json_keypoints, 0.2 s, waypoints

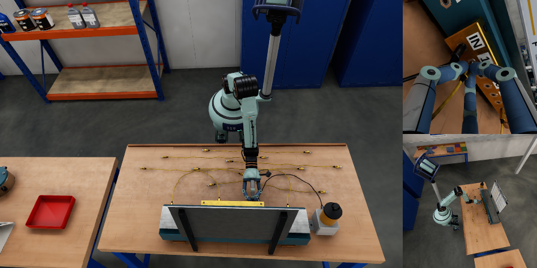R 622 80 63, 94 -1 -34, 16 -87 47, 4, tips 0 -11 146, 6 4 145, -10 7 146. Base. Camera 1204 -18 1310, -62 -11 -78, -6 99 -10
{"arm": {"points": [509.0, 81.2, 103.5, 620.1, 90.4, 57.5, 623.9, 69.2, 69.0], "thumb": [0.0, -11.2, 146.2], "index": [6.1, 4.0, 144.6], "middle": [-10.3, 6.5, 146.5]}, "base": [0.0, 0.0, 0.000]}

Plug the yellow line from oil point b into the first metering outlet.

{"arm": {"points": [512.5, 79.8, 103.2, 624.2, 86.8, 58.6, 627.2, 69.4, 68.0], "thumb": [0.0, -4.0, 142.6], "index": [-0.8, 0.1, 140.7], "middle": [-0.4, 0.4, 140.9]}, "base": [-0.3, -0.1, 0.000]}
